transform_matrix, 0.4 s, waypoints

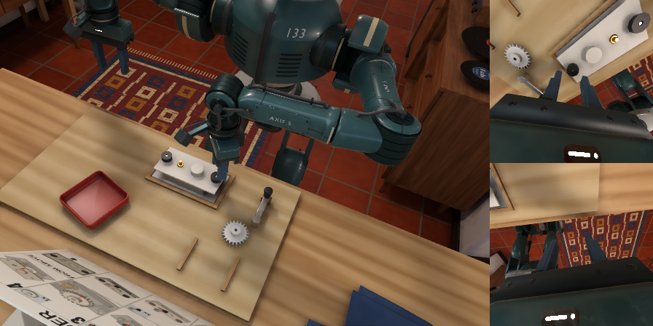R 293 -327 172, 0 0 -100, 11 -99 0, 50. L 399 16 95, 0 0 -100, -77 -63 0, 36. Base. Camera 875 207 737, -62 -17 -77, -39 91 11
right matrix: 0.994 0.109 -0.001 0.293 0.109 -0.994 0.002 -0.327 -0.001 -0.003 -1.000 0.172; gripper: 0.050
left matrix: 0.633 -0.774 0.002 0.399 -0.774 -0.633 0.005 0.016 -0.002 -0.005 -1.000 0.095; gripper: 0.036
base: 0.000 0.000 0.000

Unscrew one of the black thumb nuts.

left matrix: 0.491 -0.871 -0.004 0.400 -0.871 -0.491 0.001 0.011 -0.003 0.003 -1.000 0.085
